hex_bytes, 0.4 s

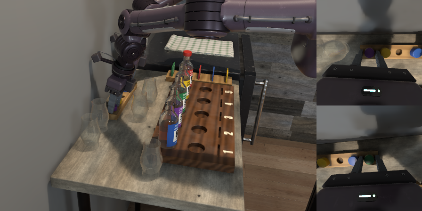R -86 518 1105, -17 98 4, 19 0 98, 38. L -122 518 915, -24 97 7, 28 0 96, 38. Base. Camera 1414, 2 49 87, 100 -4 0

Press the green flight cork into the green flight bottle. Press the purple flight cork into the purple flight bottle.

7FC80C7FE80B7E3802FFF8027FB800800800800FFF800800800
